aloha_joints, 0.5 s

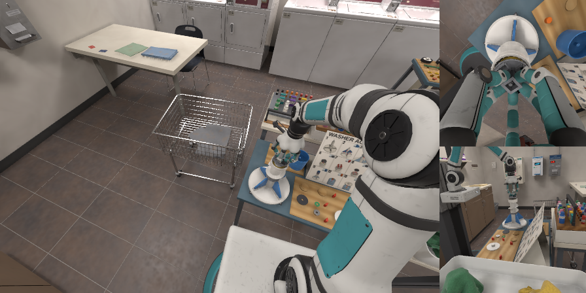R joints -7 16 116 0 48 105, 520 61 1007, 0 0 -100, -14 -99 0, 22, tips 0 -20 147, 18 -6 146, 10 15 146, -11 16 146, -18 -6 146. Torso joints 705. Base. Camera 14 208 1644, 59 17 -79, 28 -96 0
[-0.129, 0.281, 2.022, 0.004, 0.837, 1.834, 0.14, 0.000, -0.020, 0.147, 0.018, -0.006, 0.146, 0.010, 0.015, 0.146, -0.011, 0.016, 0.146, -0.018, -0.006, 0.146, 0.705, 0.000, 0.000, 0.000]

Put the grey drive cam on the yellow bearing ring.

[-0.125, 0.281, 2.045, 0.018, 0.800, 1.819, 0.05, 0.000, -0.008, 0.140, 0.003, -0.003, 0.138, 0.009, 0.001, 0.140, -0.009, 0.003, 0.140, -0.002, -0.001, 0.137, 0.705, 0.000, 0.000, 0.000]
